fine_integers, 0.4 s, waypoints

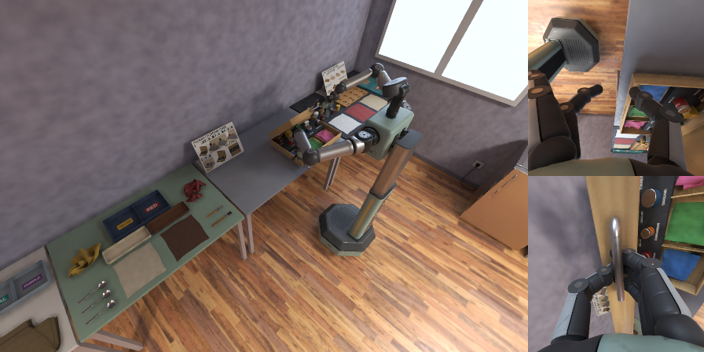R 679 -82 414, 65 0 -76, -76 0 -65, 0, tips 0 -3 143, 23 1 146, 0 8 149, -23 1 145. L 449 326 234, 0 -24 -97, 100 -1 0, 39, tips 0 29 145, 23 -99 132, 0 -27 147, -23 -103 129. Base. Camera -357 1442 1618, 48 -43 -76, -67 -74 -1
67891,-8159,41440,-18050,18094,-6692,0,0,-301,14282,2303,76,14588,0,800,14857,-2303,84,14539,44921,32582,23365,20980,20836,-2593,3888,0,2909,14495,2303,-9917,13220,0,-2749,14667,-2303,-10273,12905,0,0,0

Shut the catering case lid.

63600,-8127,38962,-18087,18094,-6693,0,0,1204,13380,2303,-800,14104,0,-888,14087,-2303,-588,14177,44745,32549,23415,20979,20827,-2572,3884,0,2876,14487,2303,-10303,12833,0,-2760,14661,-2303,-10289,12938,-2,-3,-1
